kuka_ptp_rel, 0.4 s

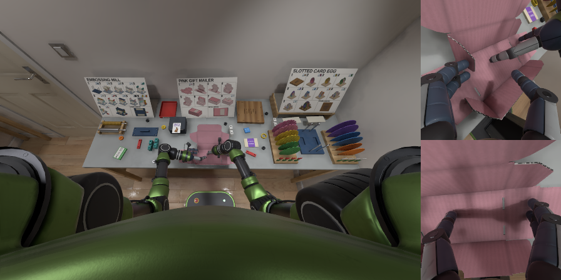R joints -18 -6 86 38 -64 92, 433 -54 17, 17 -2 -99, -1 -100 2, 125, tips 0 -72 146, 12 70 147, -12 71 147. L joints 9 -6 76 69 -100 26, 415 71 56, 32 -66 -68, -60 -70 40, 73, tips 0 45 146, 12 -46 146, -12 -45 147. Torso joints 747. Base. Head 0 64. Camera 92 1 951, 43 0 -90, 0 -100 0

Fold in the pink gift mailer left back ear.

R: GRIP(110.3)
L: PTP_REL {A1 5.60, A2 0.58, A3 0.95, A4 -2.33, A5 -5.09, A6 0.66}
L: GRIP(72.4)
L: SET_index({index_x 0.0, index_y 1.2, index_z -0.5})
